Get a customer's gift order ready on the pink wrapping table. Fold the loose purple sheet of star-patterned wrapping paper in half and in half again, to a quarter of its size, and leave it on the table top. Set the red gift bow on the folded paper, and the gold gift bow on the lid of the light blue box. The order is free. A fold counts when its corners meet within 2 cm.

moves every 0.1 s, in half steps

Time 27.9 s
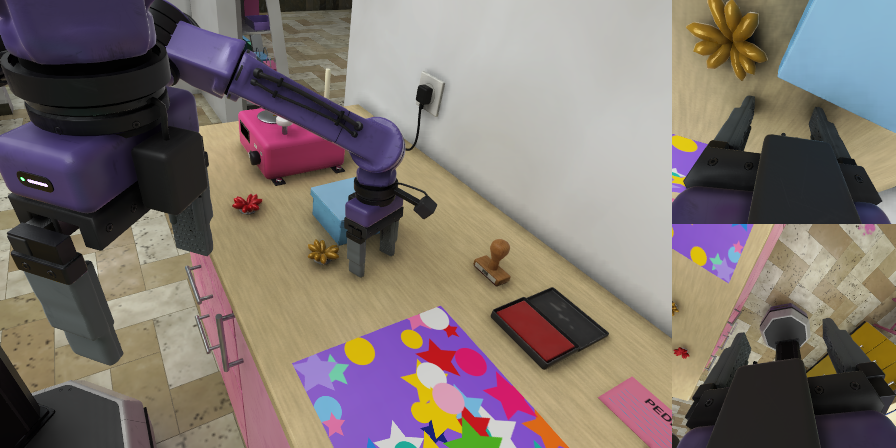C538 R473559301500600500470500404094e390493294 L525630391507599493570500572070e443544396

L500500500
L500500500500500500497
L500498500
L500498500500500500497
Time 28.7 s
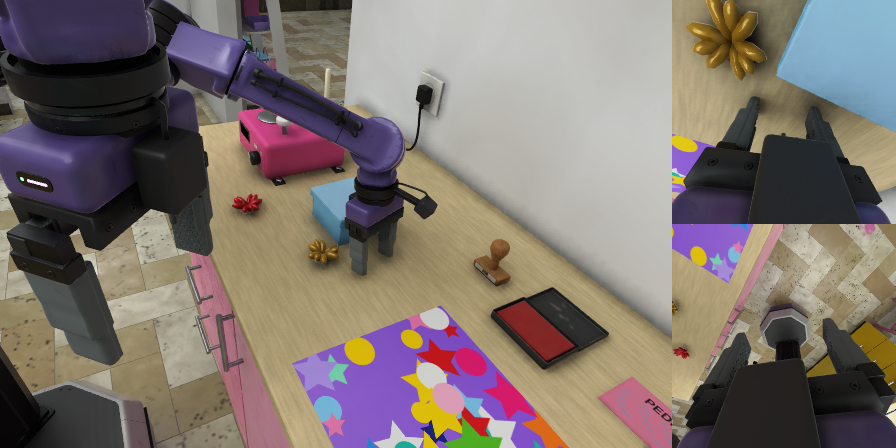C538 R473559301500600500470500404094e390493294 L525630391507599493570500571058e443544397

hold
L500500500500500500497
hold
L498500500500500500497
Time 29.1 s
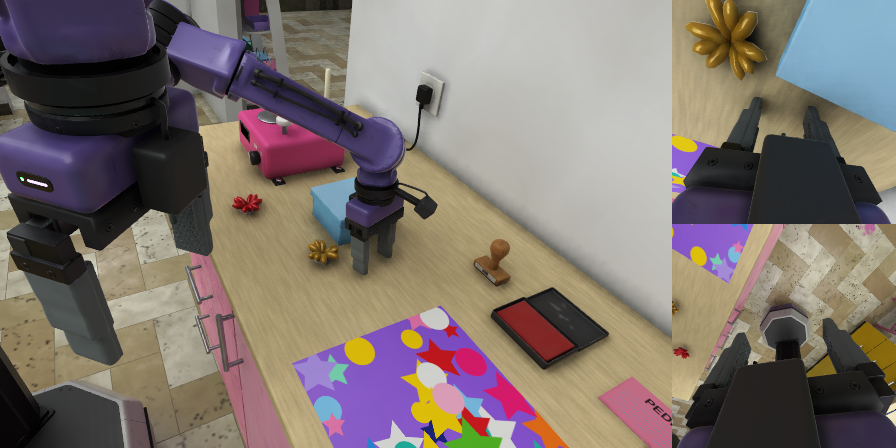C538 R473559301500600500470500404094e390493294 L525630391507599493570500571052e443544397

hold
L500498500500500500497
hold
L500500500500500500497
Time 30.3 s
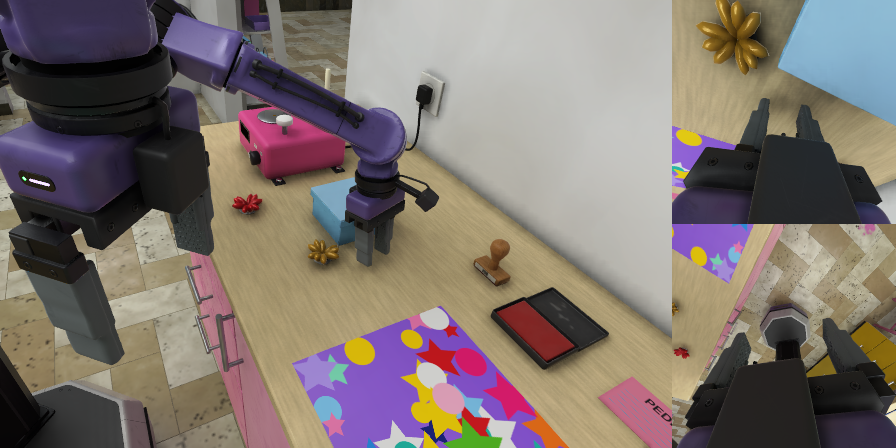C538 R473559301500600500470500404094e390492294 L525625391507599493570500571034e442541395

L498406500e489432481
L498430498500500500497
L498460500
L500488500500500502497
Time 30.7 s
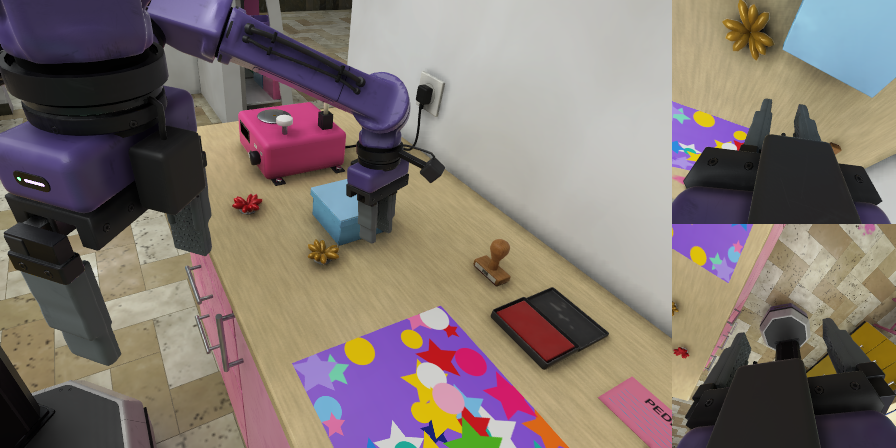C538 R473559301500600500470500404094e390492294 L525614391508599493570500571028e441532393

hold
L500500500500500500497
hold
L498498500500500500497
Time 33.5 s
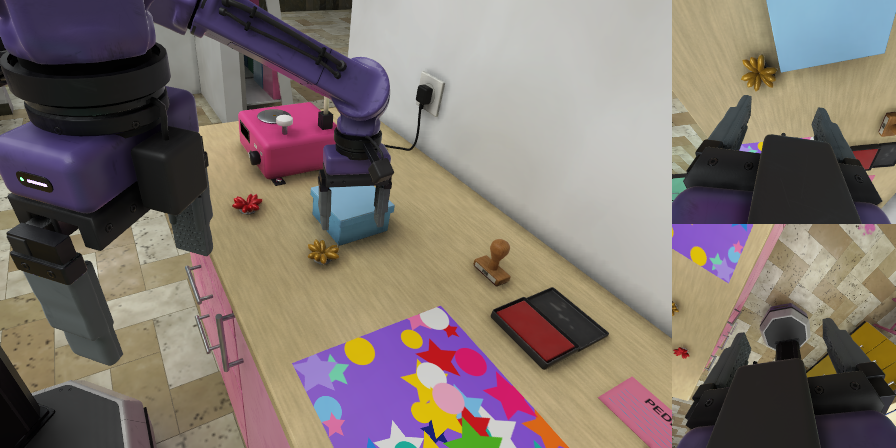C538 R473559301500600500470500404094e390492294 L513609391503600496599498512080e436521386

L468500502504548501500e488472498
L468504502504550501500e490470503
L470504500504550501500e491468509
L470506500504550501500e493470511
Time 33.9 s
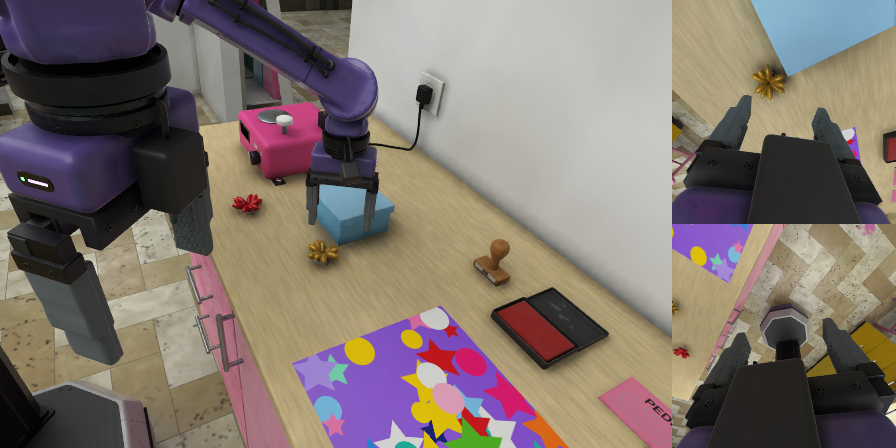C538 R473559301500600500470500404094e390492294 L508610391501600497599498484080e434517386

L470508500504550501500e490476503
L470508502504550501500e490478501
L474508502504542501500e492484499
L484504500e494486503
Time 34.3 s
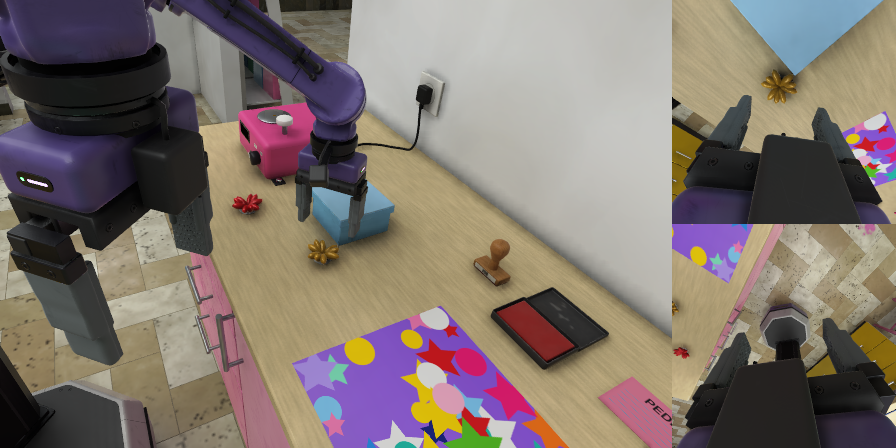C538 R473559301500600500470500404094e390492294 L504611392500600499591499459080e432513387

L492502499502512500500
hold
L498500500500502500500
hold
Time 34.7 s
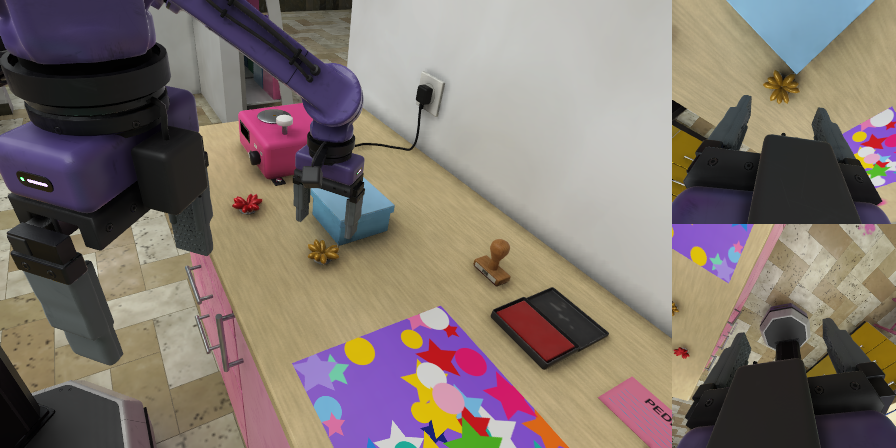C538 R473559301500600500470500404094e390492294 L503612392500600500590500456080e432512387

hold
L499522504500500500497
L499544510500502500496
L498564512
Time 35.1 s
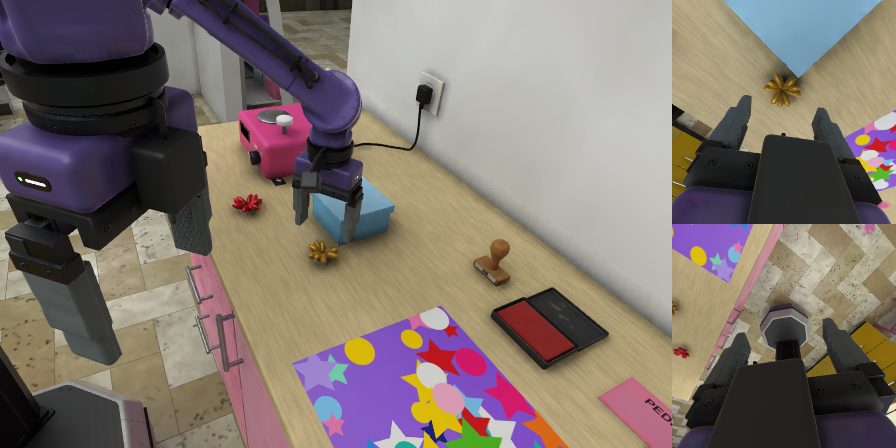C538 R473559301500600500470500404094e390492294 L503615392500600500590500455080e433513387

L499570510
L499572504
L500568502
L498554500
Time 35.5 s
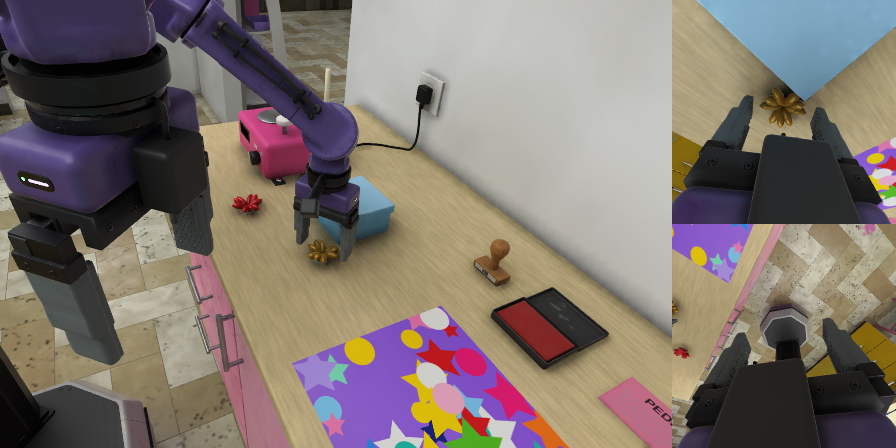C538 R473559301500600500470500404094e390492294 L503627393500600500589500455076e436520388

L500538500
L500520500
hold
hold
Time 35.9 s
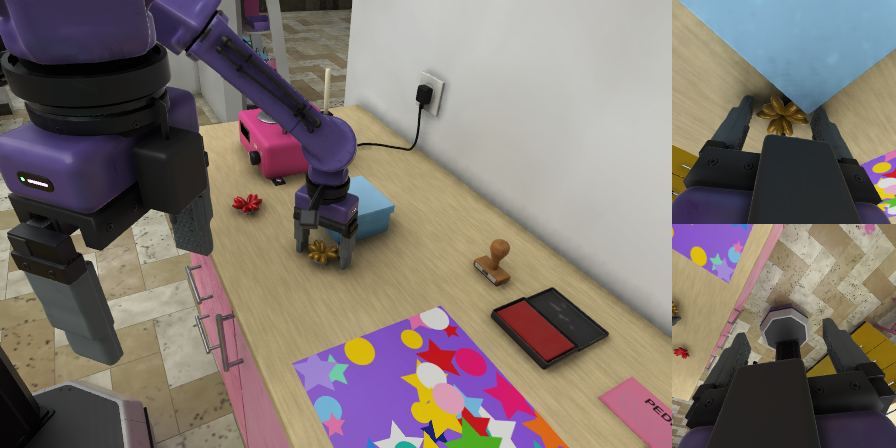C538 R473559301500600500470500404094e390492294 L503630393500600500589500455076e437523388

hold
L498500500500502500497
hold
L498498500500502500497
L500498500500500500500
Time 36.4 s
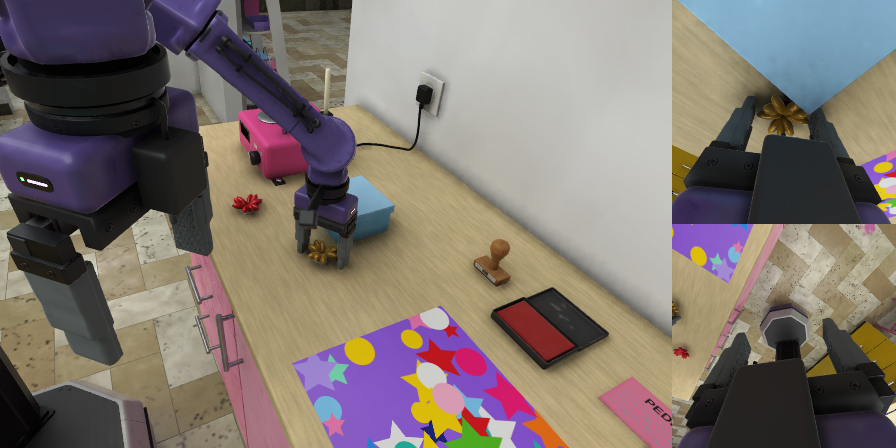C538 R473559301500600500470500404094e390492294 L503630393500600500589500454070e437523388

L500498500500500500497
hold
L500500500500500500497
hold
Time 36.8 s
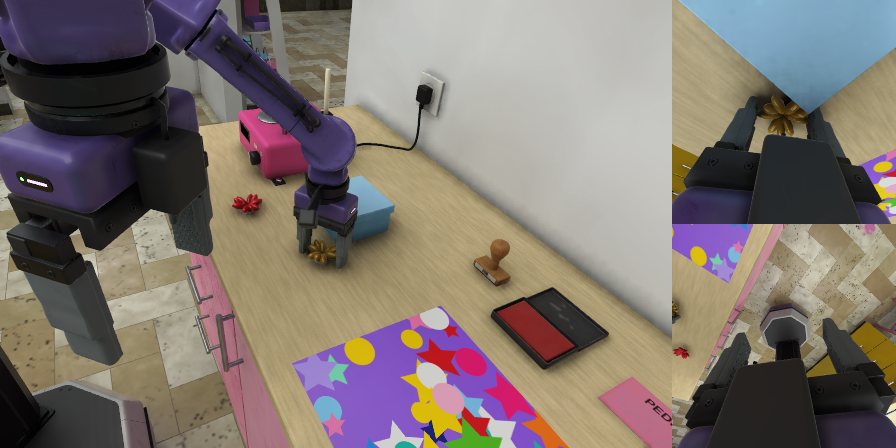C538 R473559301500600500470500404094e390492294 L503630393500600500589500454064e437523388

L500500500500500500497
hold
L498500500500500500497
hold
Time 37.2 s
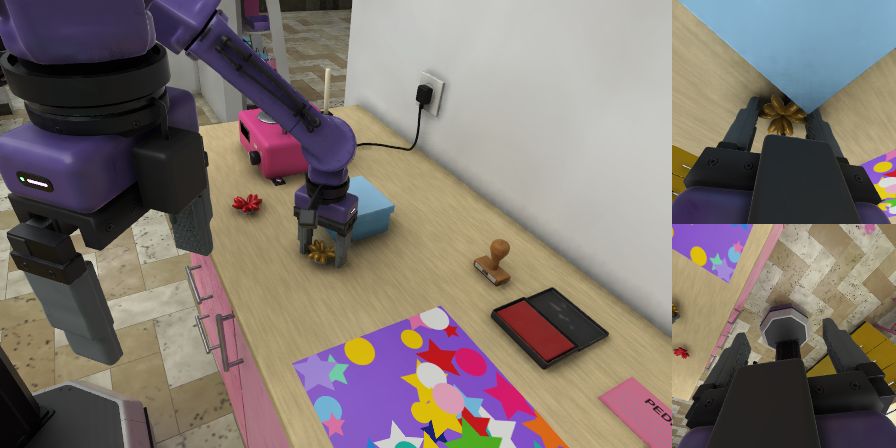C538 R473559301500600500470500404094e390492294 L503630393500600500589500454060e437523388

hold
L500500500
L500494500
L502468500500500500497
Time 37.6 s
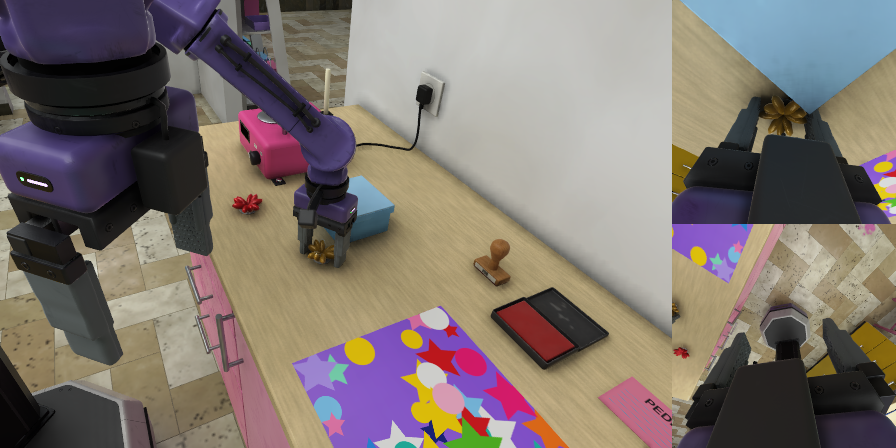C538 R473559301500600500470500404094e390492294 L503630393500600500589500454058e437523388

L502438500500500500496
L502412500500500500509
L498406500500498500497e475446493
L498430500500500500496
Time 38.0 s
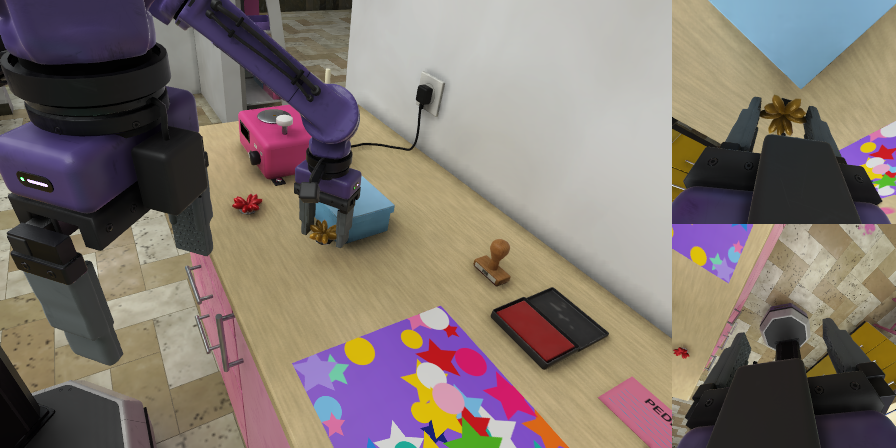C538 R473559301500600500470500404094e390492294 L503617393501600500589499455056e434515388

L498460500500500500509
L500486500500500500497
hold
hold
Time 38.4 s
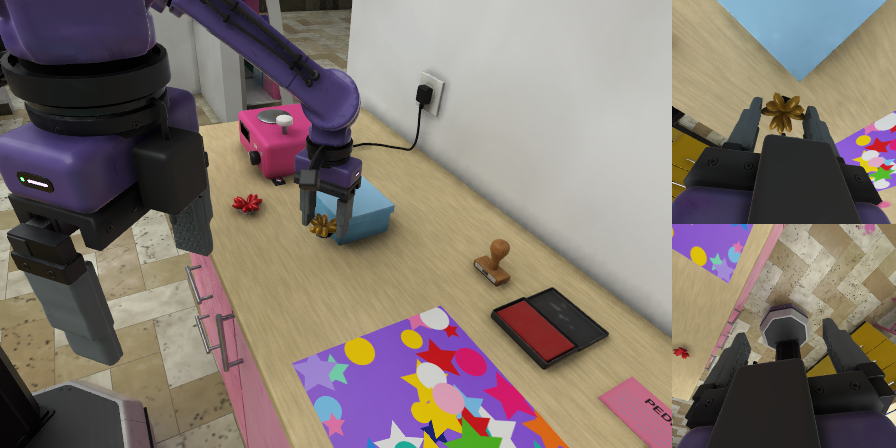C538 R473559301500600500470500404094e390492294 L503614393501600500589499455054e433513388

L500500500500500502496
L500500500500500500509
L500500500500500500497
hold
hold
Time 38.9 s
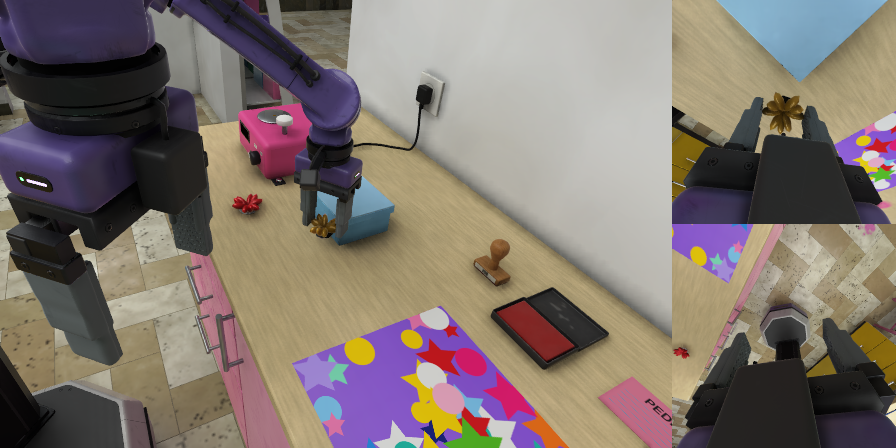C538 R473559301500600500470500404094e390492294 L503614393500600500589499455051e433513388

L500500498500500500496
L500500498500500500509
L500494500500500500497
L503462508500500500496
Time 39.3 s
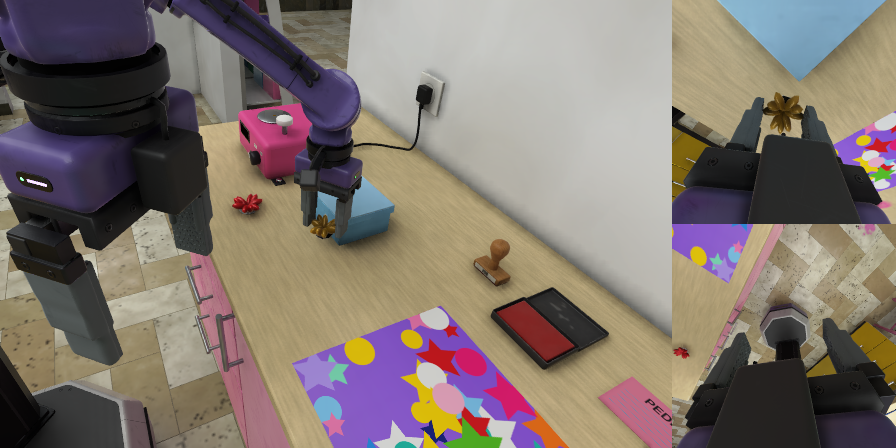C538 R473559301500600500470500404094e390492294 L503614393500600500589500455050e433513388

L509428521500502500509
L523420549500502500497
L537438580500504502500
L549468606500504502496
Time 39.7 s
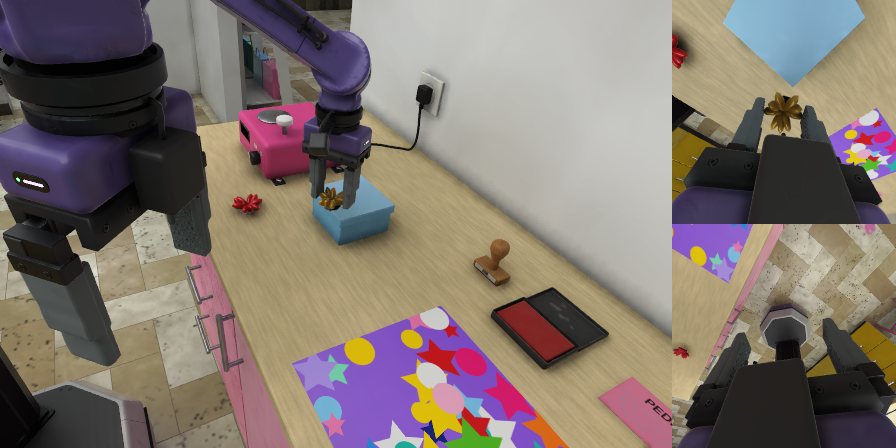C538 R472559300500600500470500404094e390492294 L507602401500600500588500453048e432508392

L555492618500504502509
L552524610500502500497
L543546591502502500509
L526554559
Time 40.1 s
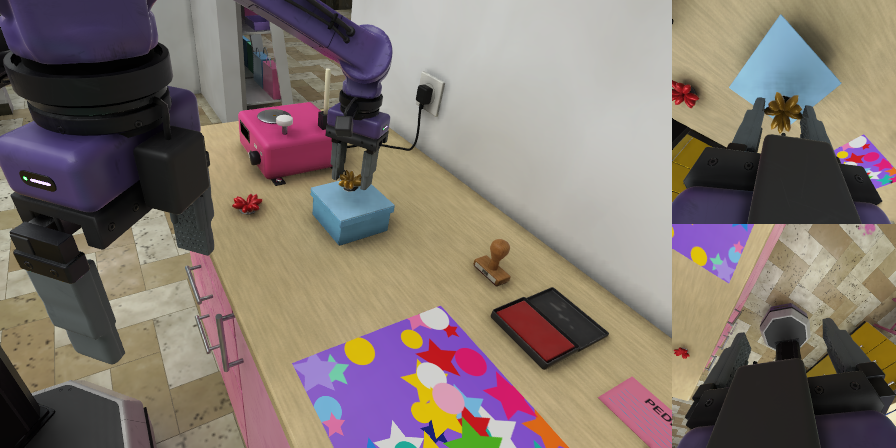C538 R473559301500600500471500404094e390492294 L515606418499600500588501452047e439514404

L514550528
L505542507
L500538498
L498526498
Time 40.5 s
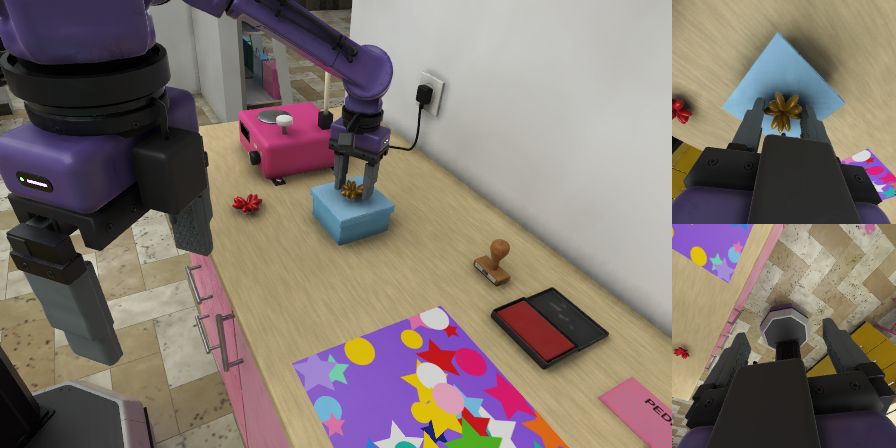C538 R473559301500600500470500404094e390492294 L516613420499600501588501452049e442520406

hold
L500510500498500500509
hold
L500506500
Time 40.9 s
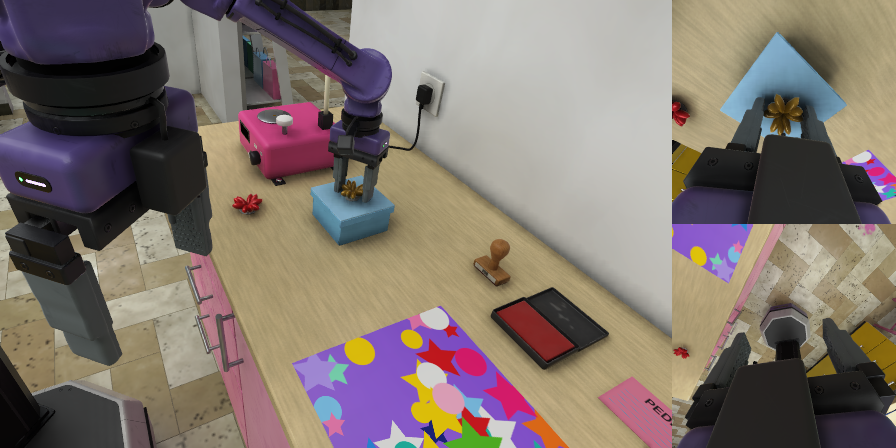C538 R473559301500600500470500404094e390492294 L516614420500600500588500452049e442521406

hold
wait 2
L498504500500502500526
hold
L498502500
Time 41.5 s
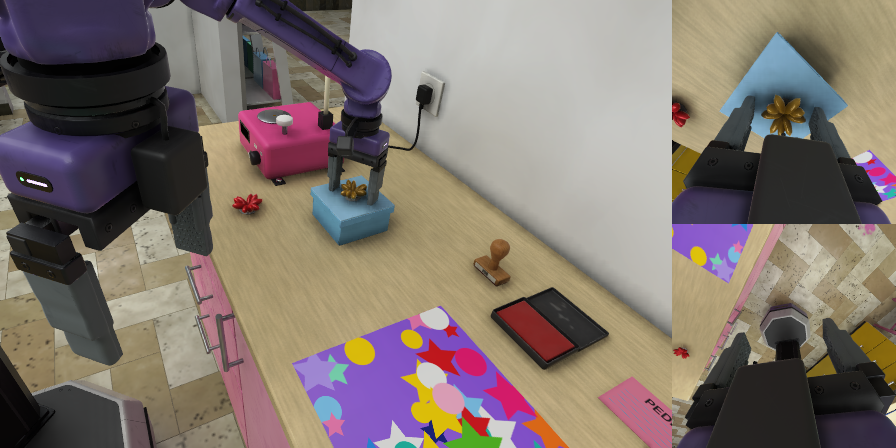C538 R473559301500600500470500404094e390492294 L516614420500600500587500451075e442521406

L500494500
L500476500e495490491
L500460500e491480491
L500446498
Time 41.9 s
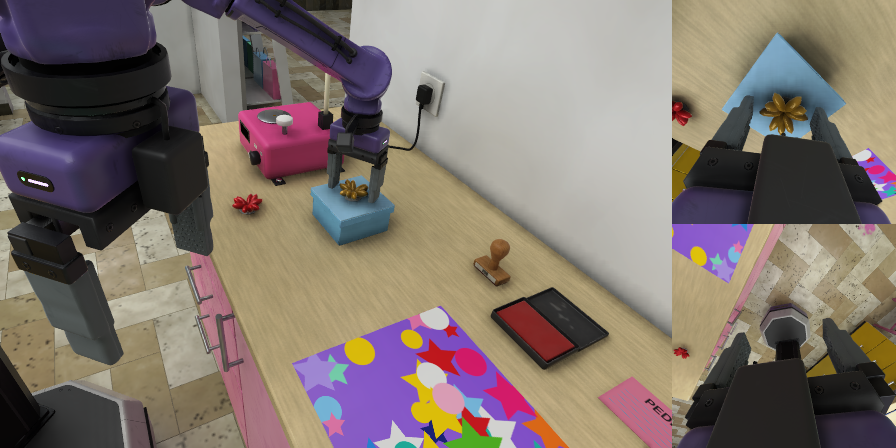C538 R473559301500600500470500404094e390492294 L516612420500600500587500451075e442520406

L500438498
L500426498
L500416500
L500432500
